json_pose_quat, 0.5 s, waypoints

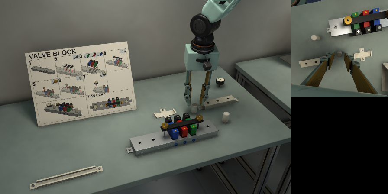R 366 -558 76, 0 0 -100, 95 -31 0, 45. Camera 928 338 823, -28 -76 -58, -94 34 1
{"arm": {"position": [0.366, -0.558, 0.076], "rotation": [0.002, -0.810, -0.587, -0.001], "gripper": 0.045}}

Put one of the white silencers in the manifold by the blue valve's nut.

{"arm": {"position": [0.366, -0.558, 0.062], "rotation": [-0.001, -0.810, -0.587, 0.000]}}
